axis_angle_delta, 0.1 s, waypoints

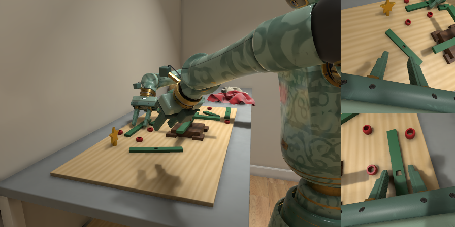R 696 -128 31, 13 67 -73, 98 -19 -1, 40. L 550 171 128, 48 -49 -73, -72 -70 -1, 40. Base. Camera 456 823 341, 11 -96 -26, -99 -12 0

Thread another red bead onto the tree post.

right position: 0.0 0.0 0.0; gripper: 0.0
left position: 1.7 -0.8 -0.3; rotation: 0.08 -0.67 -0.74 0.7
base: 0.0 0.0 0.0
